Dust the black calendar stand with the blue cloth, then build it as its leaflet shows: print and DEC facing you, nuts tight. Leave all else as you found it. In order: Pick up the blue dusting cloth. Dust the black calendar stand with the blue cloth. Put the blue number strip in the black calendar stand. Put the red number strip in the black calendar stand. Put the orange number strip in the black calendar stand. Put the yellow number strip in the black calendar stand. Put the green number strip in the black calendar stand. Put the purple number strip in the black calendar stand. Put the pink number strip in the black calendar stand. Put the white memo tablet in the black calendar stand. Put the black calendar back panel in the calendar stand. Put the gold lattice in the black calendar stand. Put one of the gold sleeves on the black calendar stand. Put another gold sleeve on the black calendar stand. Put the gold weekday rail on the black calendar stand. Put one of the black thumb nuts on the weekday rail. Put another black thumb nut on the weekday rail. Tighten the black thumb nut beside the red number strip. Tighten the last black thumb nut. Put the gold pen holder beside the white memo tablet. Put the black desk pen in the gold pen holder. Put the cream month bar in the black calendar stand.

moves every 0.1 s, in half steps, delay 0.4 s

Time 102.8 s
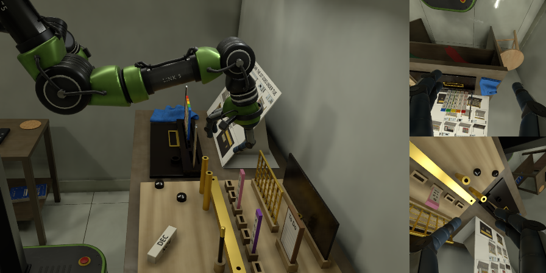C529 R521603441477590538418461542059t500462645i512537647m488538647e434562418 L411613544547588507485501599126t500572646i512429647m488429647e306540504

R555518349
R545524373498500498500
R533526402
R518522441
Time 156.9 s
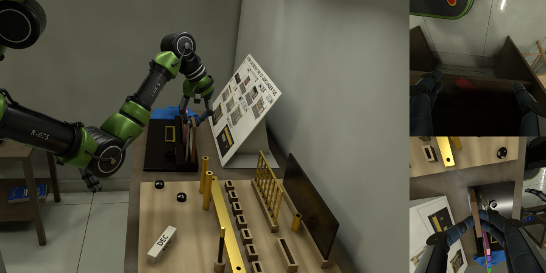C529 R498613488492599507401493492005t500487645i512508646m488510647e443609429 L417682506547588507485501599126t500572646i512429647m488429647e313609466

R500484498
hold
hold
hold
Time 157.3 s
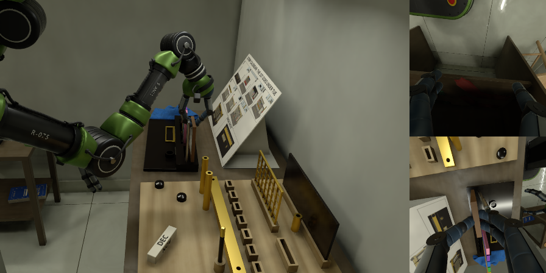C529 R498613488492599507401493492005t500487645i512508646m488510646e443609429 L417682506547588507485501599126t500572646i512429647m488429647e313609466

hold
R498502498500500502500
R498506498498498502500
R498510498
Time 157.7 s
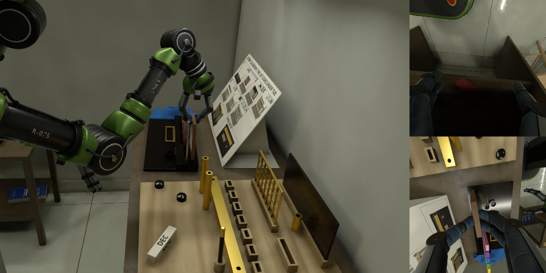C529 R498611488492599507401493492005t500487645i512508646m488510646e443608430 L417682506547588507485501599126t500572646i512429647m488429647e313609466

R500510498498498500500
R500508498
R498506498
R498504498
R498504498
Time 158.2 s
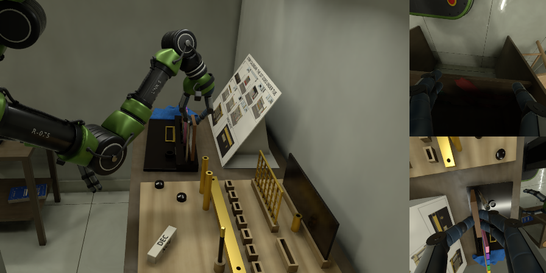C529 R498612488491599506401492492005t500487645i512508646m488510646e443608430 L417682506547588507485501599126t500572646i512429647m488429647e313609466

R498504498
R498506498
R498510498
R500498498
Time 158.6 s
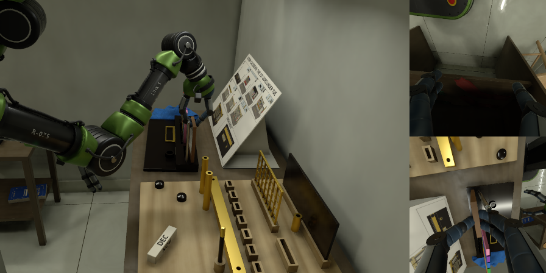C529 R498614488491599506401492491005t500487645i512508646m488510646e443608429 L417682506547588507485501599126t500572646i512429647m488429647e313609466

hold
hold
hold
hold
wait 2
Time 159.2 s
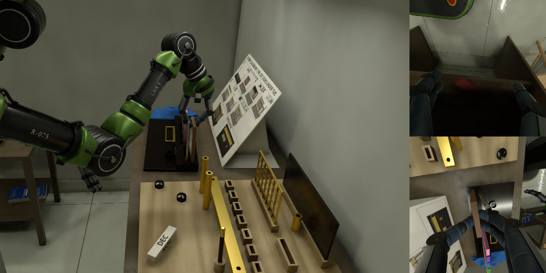C529 R498614488491599505401492491005t500487645i512508646m488510646e443608429 L417682506547588507485501599126t500572646i512429647m488429647e313609466

R497500496
R497502496
R498504498
R498508498
R498512498
R500498498
hold
R500498498
hold
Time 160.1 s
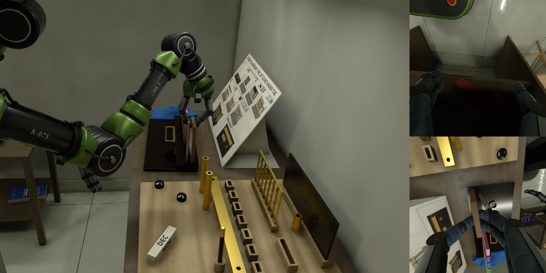C529 R498614488492599506401492491004t500487645i512508646m488510646e443609429 L417682506547588507485501599126t500572646i512429647m488429647e313609466

hold
hold
R497490496
R498482498
R498480498
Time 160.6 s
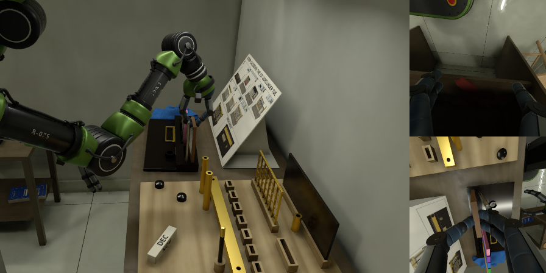C529 R498614488491599505401492491005t500487645i512508646m488510646e443608429 L417682506547588507485501599126t500572646i512429647m488429647e313609466

hold
hold
hold
hold
hold
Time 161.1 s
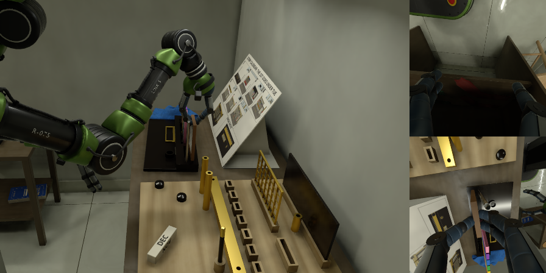C529 R498611488491599505401492491005t500487645i512508646m488510646e443607430 L417682506547588507485501599126t500572646i512429647m488429647e313609466

R499502496498500498500
R499506496
R499510496
R500508498
R500506498
R500504498
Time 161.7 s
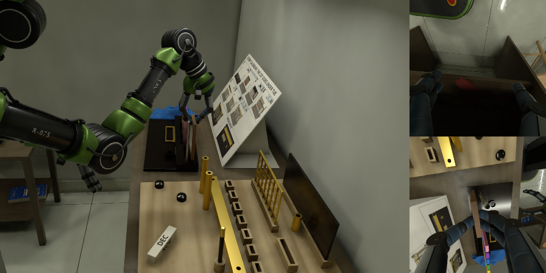C529 R498611488492600505401492491005t500487645i512508646m488510646e443607430 L417682506547588507485501599126t500572646i512429647m488429647e313609466

R498504498
R497504496
R497506496
R497508496
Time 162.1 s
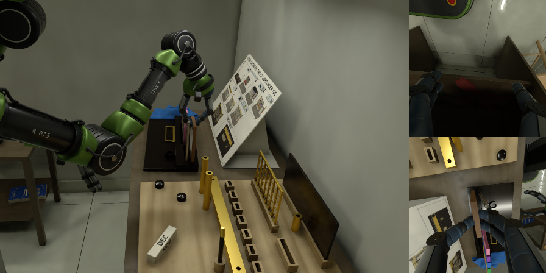C529 R498613488492600504401492491005t500487645i512508646m488510646e443608430 L417682506547588507485501599126t500572646i512429647m488429647e313609466

R500498498
hold
hold
hold
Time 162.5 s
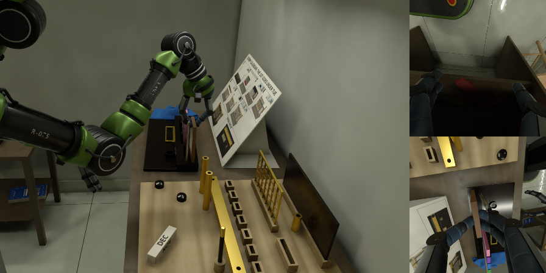C529 R498614488492600505401493491005t500487645i512508646m488510646e443608430 L417682506547588507485501599126t500572646i512429647m488429647e313609466

hold
Rt500511496i500488495m500490496
R497496496
R497490496
R497482496
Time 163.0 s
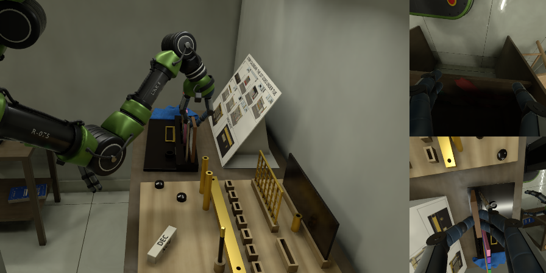C529 R498614488492600504401492491005t500487645i512508646m488510646e443608430 L417682506547588507485501599126t500572646i512429647m488429647e313609466

R498482498
hold
hold
hold
hold
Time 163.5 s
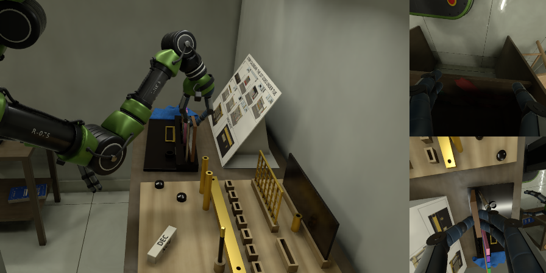C529 R498612488492600504401492491005t500487645i512508646m488509646e443608430 L417682506547588507485501599126t500572646i512429647m488429647e313609466

R500500498500500498500
R498504498
R498508498
R498508498
R500506498
R500506498
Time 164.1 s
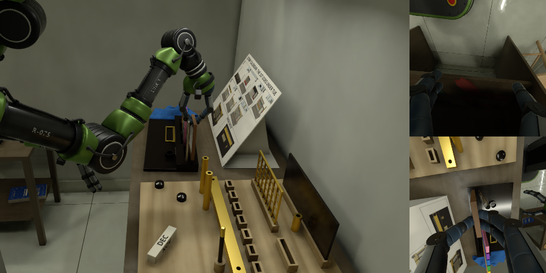C529 R498611488492600504401493491005t500487645i512508646m488509646e443607430 L417682506547588507485501599126t500572646i512429647m488429647e313609466

hold
R498504498
R498504498
R498506498
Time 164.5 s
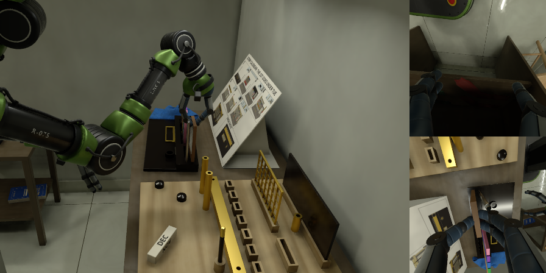C529 R498613488493600504401493491005t500487645i512508646m488509646e443608430 L417682506547588507485501599126t500572646i512429647m488429647e313609466

R498498498
hold
hold
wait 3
R498490500
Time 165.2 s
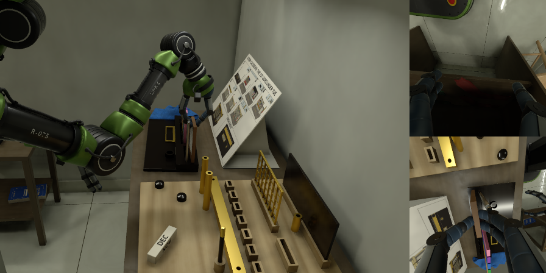C529 R498613488493600504401493491005t500487645i512508646m488509646e443608430 L417682506547588507485501599126t500572646i512429647m488429647e313609466

R499484504
R497480519
R492482529
R480476533502502498500
R470472530502506500500
R467488523502506498500
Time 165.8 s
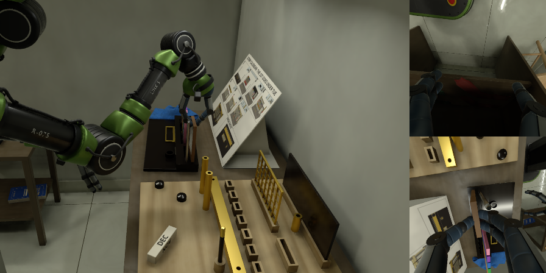C529 R498613489493600504401493491005t500487645i512508646m488509646e443608430 L417682506547588507485501599126t500572646i512429647m488429647e313609466

R474510514500506498500
R483520506
hold
R496506499500502500500
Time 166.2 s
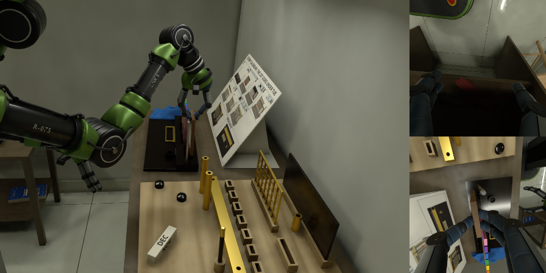C529 R496609494493600505400493493005t500487645i512508646m488509646e442604434 L417682506547588507485501599126t500572646i512429647m488429647e313609466

hold
hold
hold
hold
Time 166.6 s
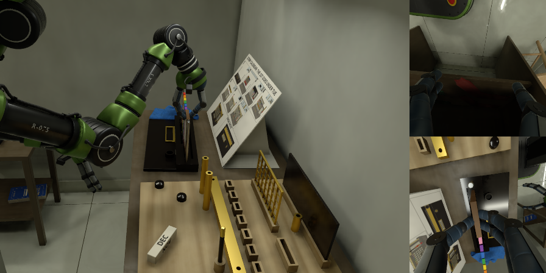C529 R493611496494600504400494495005t500487645i512508646m488509646e440606434 L417682506547588507485501599126t500572646i512429647m488429647e313609466

R497502496502502500500
R497504496
R497508496
hold
R498506498
R498504498
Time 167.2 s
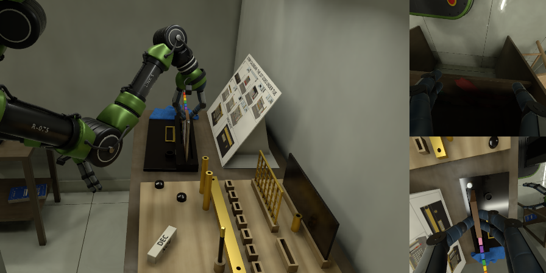C529 R493612496494600505400494496005t500487645i512508646m488509646e440606434 L417682506547588507485501599126t500572646i512429647m488429647e313609466

R498504498
R500504498
R500506498
R500508498
